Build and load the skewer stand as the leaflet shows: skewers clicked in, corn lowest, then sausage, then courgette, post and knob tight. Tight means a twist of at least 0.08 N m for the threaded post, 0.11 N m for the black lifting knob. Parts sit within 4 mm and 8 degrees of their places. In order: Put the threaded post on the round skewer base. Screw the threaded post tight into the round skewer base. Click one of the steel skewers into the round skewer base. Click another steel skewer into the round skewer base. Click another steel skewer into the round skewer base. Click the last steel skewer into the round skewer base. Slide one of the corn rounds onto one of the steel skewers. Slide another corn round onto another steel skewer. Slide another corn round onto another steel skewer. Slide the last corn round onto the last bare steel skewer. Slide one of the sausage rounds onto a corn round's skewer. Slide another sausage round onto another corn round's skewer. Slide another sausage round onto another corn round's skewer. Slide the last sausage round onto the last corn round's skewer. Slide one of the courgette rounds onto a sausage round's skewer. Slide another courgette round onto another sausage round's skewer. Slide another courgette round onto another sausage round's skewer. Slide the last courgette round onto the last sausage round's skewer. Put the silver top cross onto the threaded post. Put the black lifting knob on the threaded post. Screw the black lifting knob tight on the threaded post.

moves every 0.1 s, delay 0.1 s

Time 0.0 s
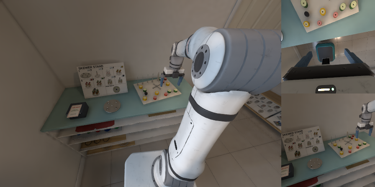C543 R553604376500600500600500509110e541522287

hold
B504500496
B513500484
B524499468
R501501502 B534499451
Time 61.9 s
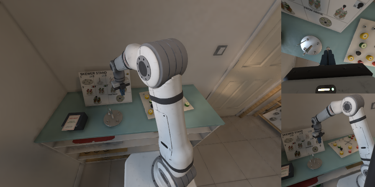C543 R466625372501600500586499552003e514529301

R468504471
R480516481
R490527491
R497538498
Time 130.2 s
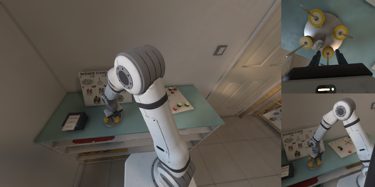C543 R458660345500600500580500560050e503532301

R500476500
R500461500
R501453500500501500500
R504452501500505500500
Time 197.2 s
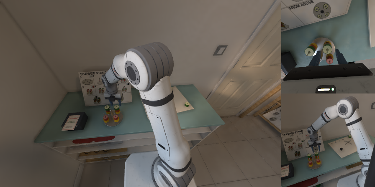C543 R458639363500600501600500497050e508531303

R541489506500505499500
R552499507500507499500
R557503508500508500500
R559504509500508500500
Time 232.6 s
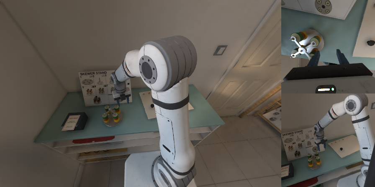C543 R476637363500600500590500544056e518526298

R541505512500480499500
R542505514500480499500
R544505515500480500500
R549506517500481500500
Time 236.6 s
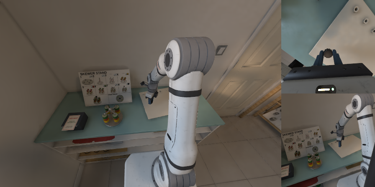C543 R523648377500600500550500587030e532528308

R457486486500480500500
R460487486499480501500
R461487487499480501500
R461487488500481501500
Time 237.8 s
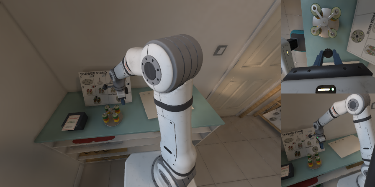C543 R469631360501600500472500596030e517526295

R454493484
R465502489
R478510494
R491514498
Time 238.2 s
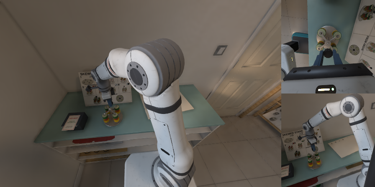C543 R451628354501600500469500595030e509528295

R498513499
R500508500
hold
hold
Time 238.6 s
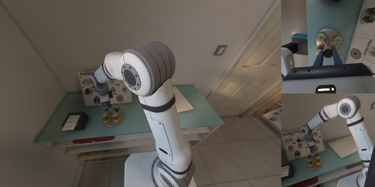C543 R448633354500600500469500595030e507529297

hold
R500501500
R500503500
R500505499
R500506499
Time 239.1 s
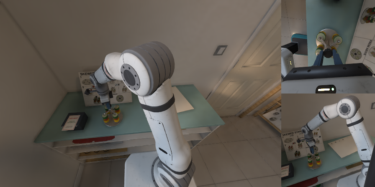C543 R448634354500600500470500595030e506529297

R500506499
R500506500
R500506500
R500507500
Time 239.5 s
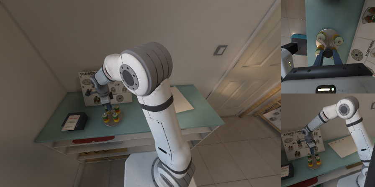C543 R448636353500600500469500595030e505530298

R500507500
R500500500
hold
hold
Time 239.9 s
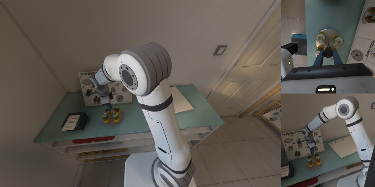C543 R448636353500600500470500595030e505530298

hold
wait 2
R500500500500521500500
R500500500500543500500
R500500500500555500500
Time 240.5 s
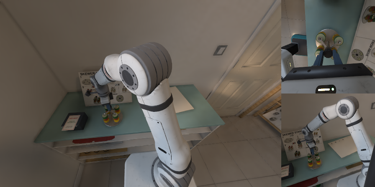C543 R448636353500600500487500599030e505530298

R500500500500555500500
R500500500500555500500
R500500500500555500500
R501500500500556500500
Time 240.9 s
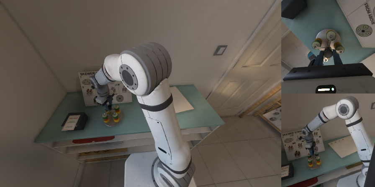C543 R448636353500600500560500580030e505530298

R501500500500556500500
R500500499500555500500
R500500499500555500500
R500500499500555500500
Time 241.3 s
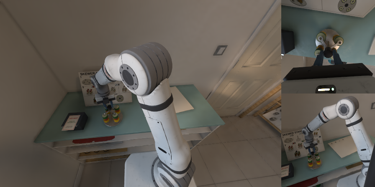C543 R448636353500600500599500515030e505530298

R500500499500556500500
R500500499500556500500
R500500500500555500500
R500500500500555500500
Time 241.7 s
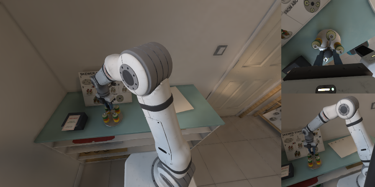C543 R448636353500600500581500441030e506530298

R500500500500556500500
R500500499500556500500
R500500500500555500500
R500500500500555500500
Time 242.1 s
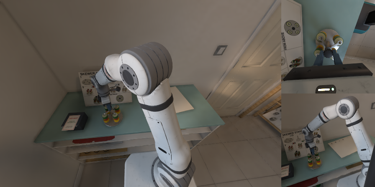C543 R448636353500600500526500404030e506530298

R500500500500552500500
R500499500500534500500
R500497500500514500500
hold
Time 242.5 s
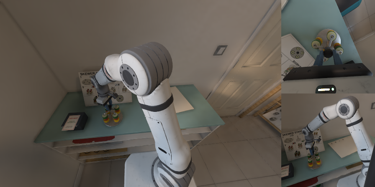C543 R448636353500600500461500408030e506530298

hold
R500499500500500500515
R500500500500497500509
R500501500500478500500
R500501500500457500500
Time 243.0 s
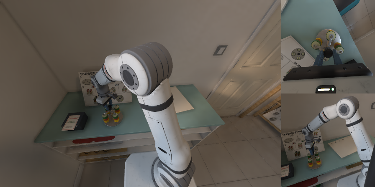C543 R448636354500600500462500407035e506530298

R500500500500445500500
R500500500500443500500
R500500500500443500500
R500500500500443500500
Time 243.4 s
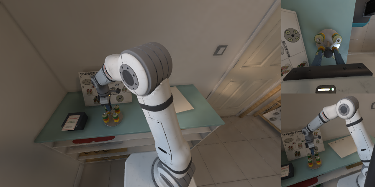C543 R448637353500600500536500407039e505530298

R500500500500443500500
R500500500500443500500
R500500500500443499500
R500500500500443499500
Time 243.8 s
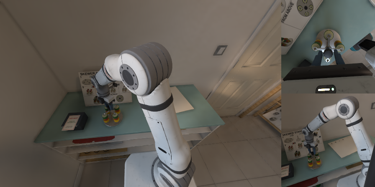C543 R448637353500600500587500451039e505530298

R500500499500443500500
R500500500500443500500
R500499500500443500500
R500499500500443500500
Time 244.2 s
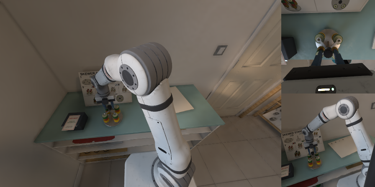C543 R448637353500600500593500538039e505530298

R500500500500443500500
R501500500500443500500
R500500500500443500500
R500499500500443500500
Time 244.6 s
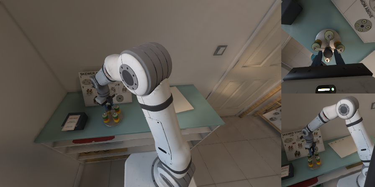C543 R448637353500600500538500593039e506530298

R500499500500443500500
R500500500500443500500
R500500500500443500500
R500500500500443500500
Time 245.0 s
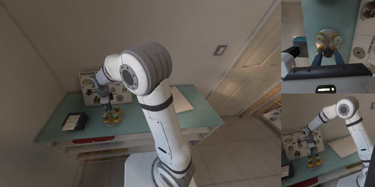C543 R448637354500600500469500595039e505530298

R500500499500443500500
R500500499500443500500
R501500500500443500500
R501499500500443500500
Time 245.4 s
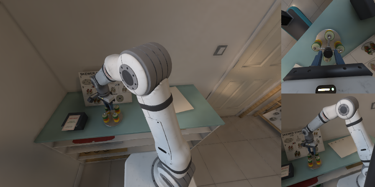C543 R448637353500600499410500545039e505530298

R500500500500443500500
R500500500500447500486
R500500500500465500500
hold
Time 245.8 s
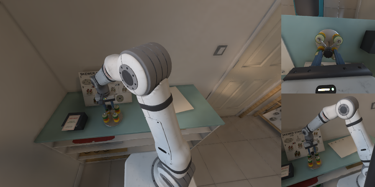C543 R448637354500600500405500469039e505530298

R500500500500497500500
R500500500500503500500
R500500500500522500500
R500500500500543500494
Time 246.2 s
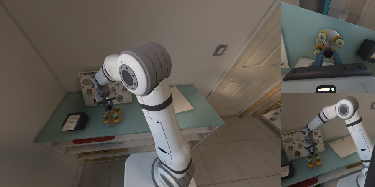C543 R448637354501600500410500457031e505530298

R500500500500555500500
R500500500501557500500
R500500500501557500500
R500500500501557500500
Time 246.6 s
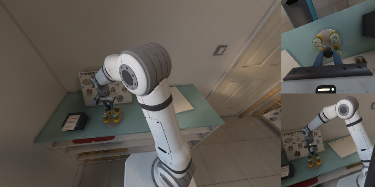C543 R448637354500600499403500523031e505530298

R500500500500557500500
R500500500500557500500
R500500500500557500500
R500500500501557500500
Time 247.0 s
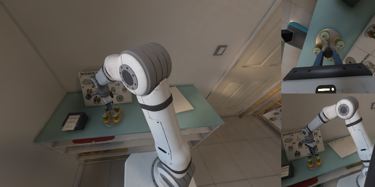C543 R448637353500600499449501586031e505530298

R500500500500558500500
R500500500500558500500
R500500500500557499500
R500500500500557499500
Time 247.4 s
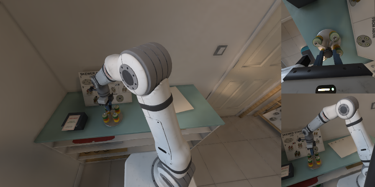C543 R448637353500600500536500593031e505530298

R500500500500557500500
R500500500500557500500
R500500500500557499500
R500500500500558499500
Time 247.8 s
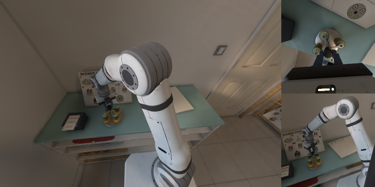C543 R448637353500600500587500549031e505530298

R500500500500558500500
R500500500500557500500
R500500500500557500500
R500500500500557499500
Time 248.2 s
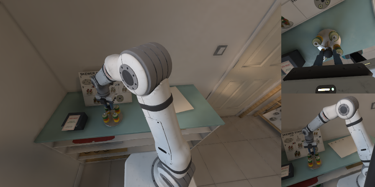C543 R448637353500600500596500471031e505530298

R500500500500557500500
R500500500500557500500
R500500500500557500500
R500500500500557500500
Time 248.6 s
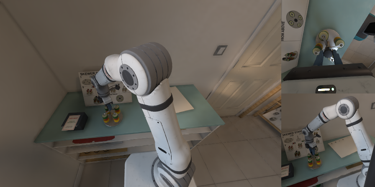C543 R448637353500600500537500407031e505530298

R500500500500558500500
R500500500500554500500
R500500500500535500500
R500500500500514500500
